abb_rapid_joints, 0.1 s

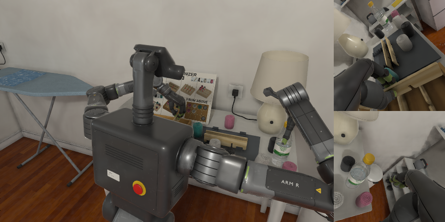R joints 65 82 -23 125 70 -105 61, 410 -415 233, 0 0 -100, 86 -50 -1, 96, tips 15 -12 123, 21 106 124, 4 106 125, -13 107 122, -28 104 102. L joints 89 50 -71 105 102 -66 -24, 487 120 133, 1 -5 -100, -24 97 -5, 0, tips 15 -38 124, 26 -51 124, 8 -53 126, -10 -43 55, -22 -42 51. Torso joints 180. Camera -417 -391 738, 74 47 -48, 52 -85 -4
T_ROB_R: MoveAbsJ [65.3,81.5,-22.8,125.2,69.6,-105.3,60.8], vmax, fine, tool0;
T_ROB_R: g_MoveTo 96.0;
T_ROB_R: Set_thumb [15.0,-12.0,123.1];
T_ROB_R: Set_index [21.1,105.6,124.2];
T_ROB_R: Set_middle [4.0,106.2,125.3];
T_ROB_R: Set_ring [-12.5,106.7,121.6];
T_ROB_R: Set_little [-28.1,104.4,102.2];
T_ROB_L: MoveAbsJ [89.4,49.9,-70.6,104.8,102.3,-65.8,-24.4], vmax, fine, tool0;
T_ROB_L: g_MoveTo 0.0;
T_ROB_L: Set_thumb [15.2,-38.3,123.8];
T_ROB_L: Set_index [26.1,-51.0,124.5];
T_ROB_L: Set_middle [7.6,-52.8,125.8];
T_ROB_L: Set_ring [-9.8,-42.8,55.4];
T_ROB_L: Set_little [-21.8,-42.3,50.8];
Set_torso [180.4];

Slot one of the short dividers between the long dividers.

T_ROB_R: MoveAbsJ [64.9,81.6,-23.0,125.3,69.4,-104.9,60.9], vmax, fine, tool0;
T_ROB_R: Set_thumb [14.9,-11.9,123.1];
T_ROB_L: MoveAbsJ [87.6,53.3,-71.2,105.3,105.7,-66.1,-32.0], vmax, fine, tool0;
T_ROB_L: g_MoveTo 0.4;
T_ROB_L: Set_thumb [16.1,-68.9,108.7];
T_ROB_L: Set_index [21.5,-42.6,120.4];
T_ROB_L: Set_middle [4.5,-36.0,115.5];
T_ROB_L: Set_ring [-10.0,-42.7,55.5];
T_ROB_L: Set_little [-21.5,-42.3,50.8];
Set_torso [181.8];
